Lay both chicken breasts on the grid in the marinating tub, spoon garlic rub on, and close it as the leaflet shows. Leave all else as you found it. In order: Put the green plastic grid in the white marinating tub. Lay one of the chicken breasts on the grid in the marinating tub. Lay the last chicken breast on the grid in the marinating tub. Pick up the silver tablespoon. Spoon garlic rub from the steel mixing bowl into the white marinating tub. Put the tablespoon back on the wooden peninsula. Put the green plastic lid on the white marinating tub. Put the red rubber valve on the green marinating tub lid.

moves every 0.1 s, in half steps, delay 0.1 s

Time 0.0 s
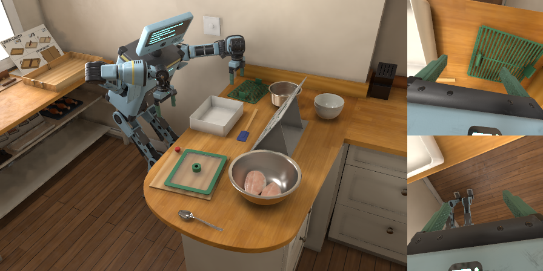C537 R445749641500600499445499416110e369685631 L542748721500600499555500584110e529727789

hold
R500494500 L500494500
R500482500e498478506 L500480500e497482500
R499464502498500499500e497456510 L499462502498500499500e494464500
R499450502e496444515 L499450502e492452501
R499444502e496446515 L499444502e491450495
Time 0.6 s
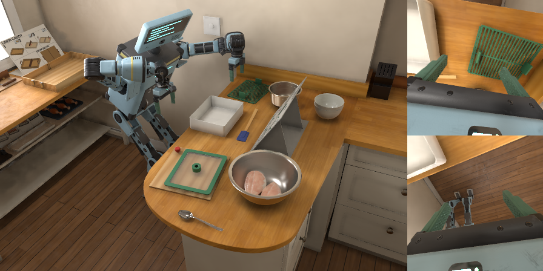C537 R445743642501600499445499417110e369680632 L542742721501600499555501584110e528723789

R500450500e497452510 L498448499e491454495
R500458500e498454509 L498456499e491456498
R500464500500500500500e499456507 L500464500e492458501
R500462500e498456506 L502462501e490458502
R500462500e499454507 L500462500e489456501
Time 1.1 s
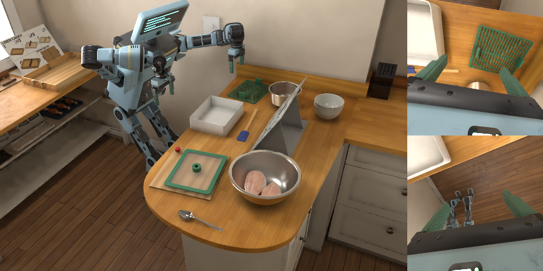C537 R445731642501600499445499416110e368667635 L542729721501600499555501584110e526710789

R501464498e501452508 L500466500e487456500
R501474498e505454507 L501476498e486462501
R503490500502500501500e509468502 L501494498502500501500e490476499
R501504498 L501508498
hold
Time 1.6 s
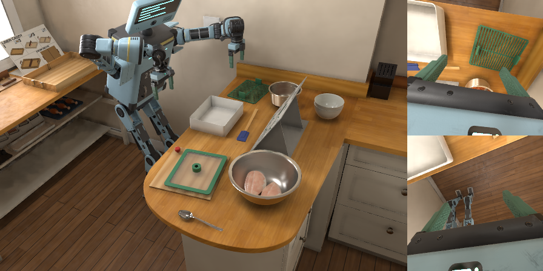C537 R445724642500600499445499417110e369655637 L542723721500600499555500584110e523699789

R500498500
hold
hold
B500499501
B502497503
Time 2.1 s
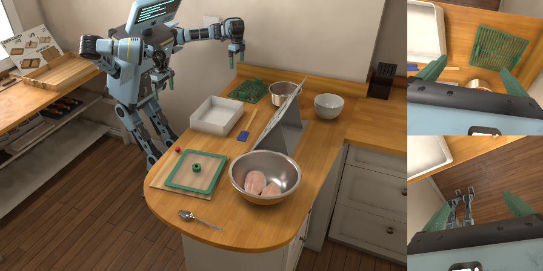C537 R445725641500600499445499417110e369655637 L542723721500600499555500584110e523700789

B504493506
B505490509
B507487513
B509483516
B510480518
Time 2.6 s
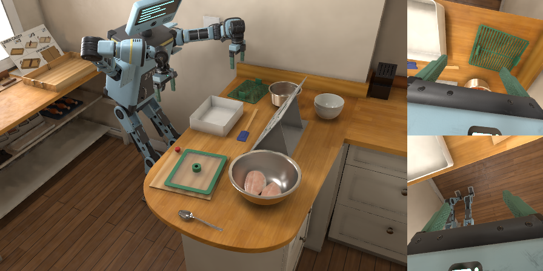C537 R448724638500600499448499415110e372655631 L543723720500600499552501586110e522700788

B511478521
B513475524
B515473526
B516471527
B517469529
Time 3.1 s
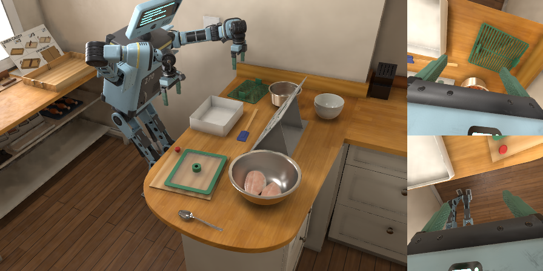C537 R458724627500600499456499410110e382655615 L545723718500600499544501590110e518700784

B518466532
B519465533
L501500498 B519464534
B520463535
B521462536
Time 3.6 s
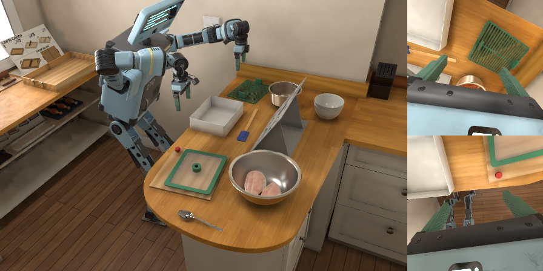C537 R473724614500600499467499406110e398655594 L547723715500600499533500595110e513700777

B521462536
B521462536
B520463536
B520463536
B520464535
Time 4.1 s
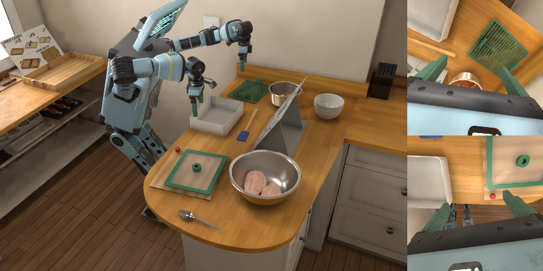C537 R491725602500600499480499402110e420655572 L551723712500600499519500598110e508700769

B519464534
B519465532
B518467531
B516470529
B515472527
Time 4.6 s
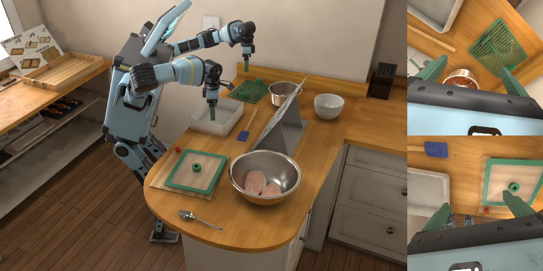C537 R509725593500600500493500400110e443655554 L555723710500600500507500600110e505700761

B514474525
B513476523
B511478520
B510481517
B508485515
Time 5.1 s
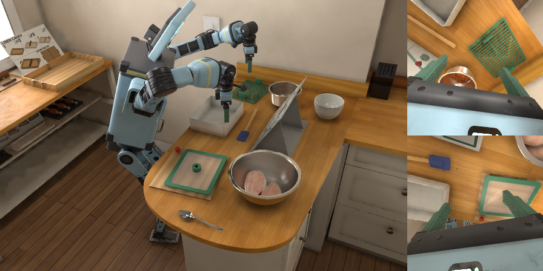C537 R522725589500600500502500400110e461655543 L557723709500600500498500600110e503700755

B506488512
B504491508
B503494505
hold
hold
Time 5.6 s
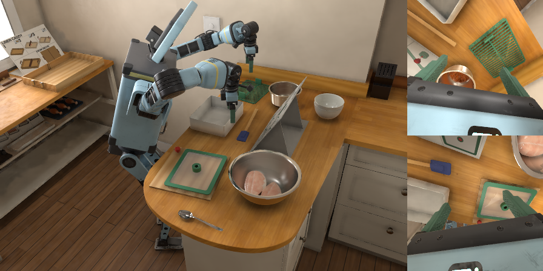C537 R527725587500600500505500400110e469655539 L558723709500600500494500600110e502700752

hold
hold
hold
hold
hold
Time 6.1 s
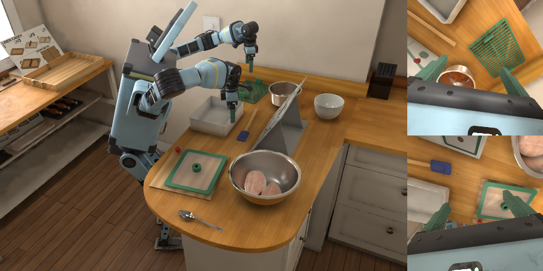C537 R527724588500600500505500400110e469655539 L558723709500600500494500600110e502700752

hold
L497506503500484500460e496494507
L496512505500470500460e491490514
L498516506500464500460e490488515
L498514506500464500460e491486514
L495518506500464500460e490486515
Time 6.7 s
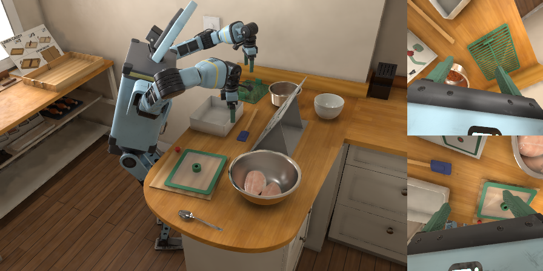C537 R527724588501600500505500400110e469655539 L558725710501600500476500597080e501698755

L496512505500466500500e490482512
L496512507500466500500e490482512
L496518507500464500500e490486512
L496514505500464500500e491492511
L496514505500464500500e496502507
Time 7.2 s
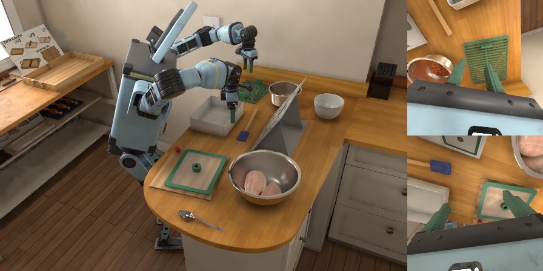C537 R527725588500600500505500400110e469655539 L557730712500600500445500584040e498694758

L495516506500464500500e494504510
L496512507498464499500e492500512
L496514507500466500500e495506509
L495518506502466501500
L496514505500464500500
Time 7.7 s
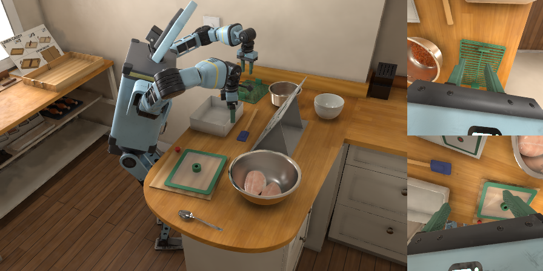C537 R527725588500600499505499400110e469655539 L556734713500600500420500560040e497695761

L498518506500464500500
L498514506500464500500
L496514505500464500500
L495514506500466500500
L496514507500466500500
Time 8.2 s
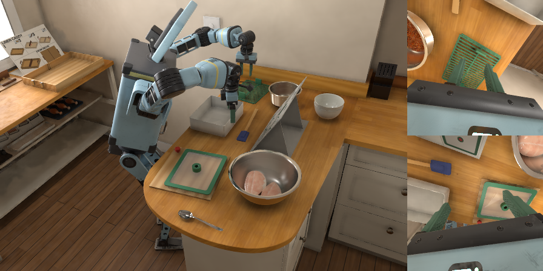C537 R527724588500600500505499400110e469655539 L555738715500600500404500530040e496696763

L496514507500464500500
L496516505500464500500
L496516505500466500500
L496514505500466500500
L495514506500464500500
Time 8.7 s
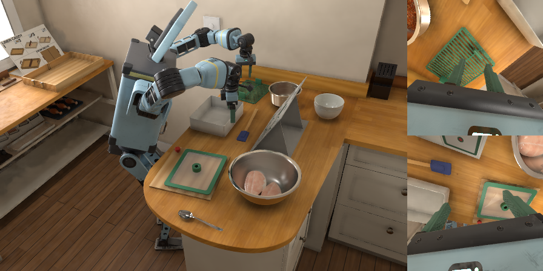C537 R527724588500600500505500400110e469655539 L554742716500600500400500496040e495698765

L496514507500464500500e492496509
L498516506500464500500e494498508
L496514505500464500500
L496516505500466500500
L496514507500466500500
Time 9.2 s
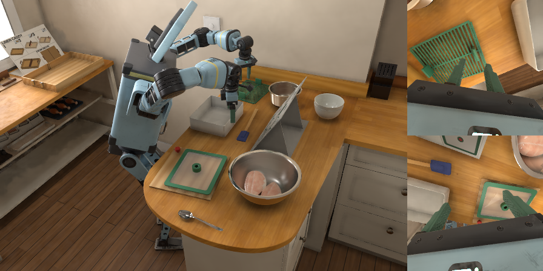C537 R527724588500600500505500400110e469655539 L553746718500600500407500462040e493699767

L496514507500464500500
L496514505500464500500
L496516505500464500500
L495516506501466498500
L495516506501466498500
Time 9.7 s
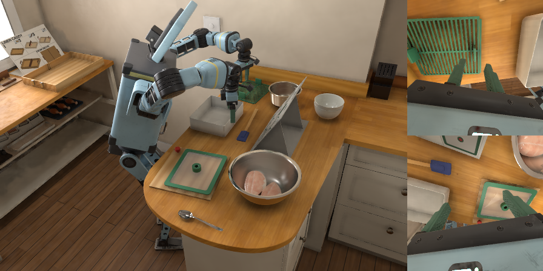C537 R527724588500600500505500400110e469655539 L552750720500600500425500434040e492701769

L498512506500466500500
L499508504500480500500
L499502502500494500500
hold
hold
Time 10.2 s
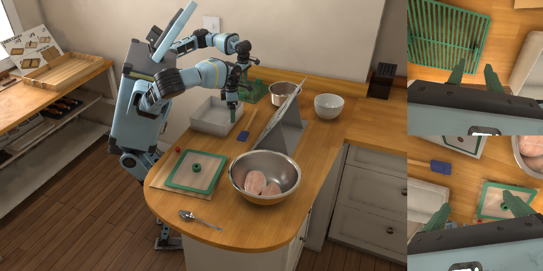C537 R527724588500600500505500400110e469655539 L551753721500600500442500419040e491702770

L497530500
L494560500
L493570502
L495562503e498520506
L496556502
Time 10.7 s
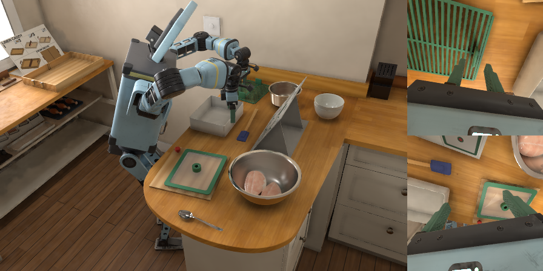C537 R527724588500600499505499400110e469655539 L550765721500600500442500419040e491706771

L497548500
L500544500
L500544500
L500528500
hold
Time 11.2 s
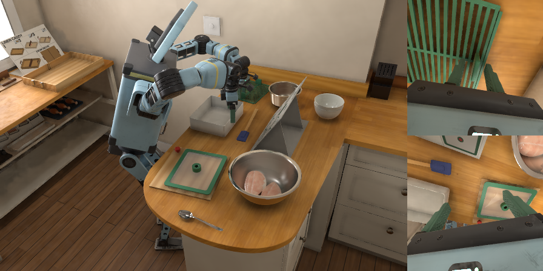C537 R527724588500600500505500400110e469655539 L549778721500600500442500419040e491712771

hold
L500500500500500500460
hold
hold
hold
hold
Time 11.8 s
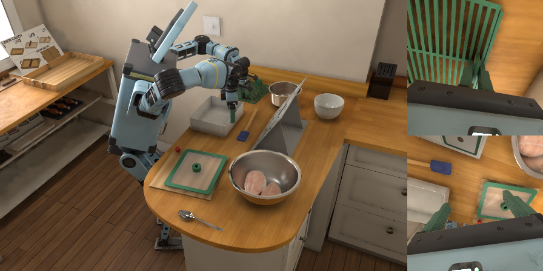C537 R527724588500600500505500400110e469655539 L549778721500600500442500419008e491712771

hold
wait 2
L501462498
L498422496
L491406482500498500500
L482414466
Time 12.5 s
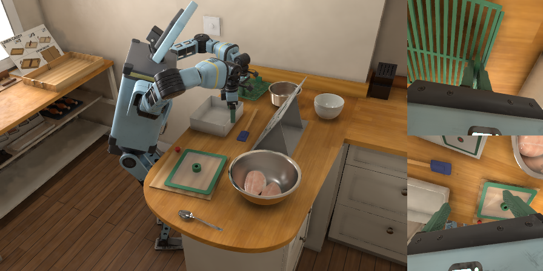C537 R527724588500600499505499400110e469655539 L549770721500600500442500419010e491709771

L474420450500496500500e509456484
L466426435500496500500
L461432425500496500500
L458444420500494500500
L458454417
